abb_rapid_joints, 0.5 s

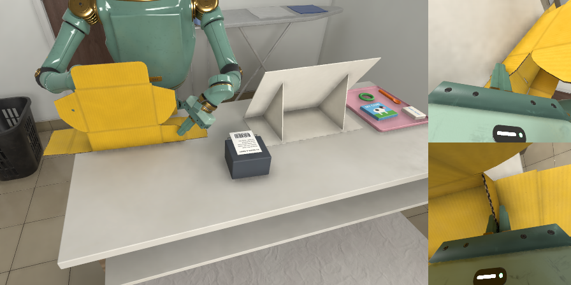R joints 44 35 -41 111 81 -122 85, 506 -207 797, 26 2 -97, 6 -100 0, 2. L joints 47 18 -22 84 103 -111 18, 563 106 834, 4 -67 -74, -74 -53 43, 0. Torso joints 256. Base. Camera 1351 127 1400, -78 9 -62, 12 99 -1
T_ROB_R: MoveAbsJ [43.7,34.9,-41.0,111.1,80.9,-122.0,84.7], vmax, fine, tool0;
T_ROB_R: g_MoveTo 2.4;
T_ROB_L: MoveAbsJ [47.4,17.7,-21.9,83.5,102.6,-111.2,17.5], vmax, fine, tool0;
T_ROB_L: g_MoveTo 0.0;
Set_torso [255.5];
Set_base [0.0,0.0,0.0];

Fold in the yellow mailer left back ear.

T_ROB_R: MoveAbsJ [43.7,34.6,-41.1,109.8,81.0,-121.8,84.1], vmax, fine, tool0;
T_ROB_R: g_MoveTo 0.0;
T_ROB_L: MoveAbsJ [40.5,18.8,-21.1,96.3,96.9,-108.8,22.7], vmax, fine, tool0;
Set_torso [254.7];
Set_base [0.0,0.2,0.0];
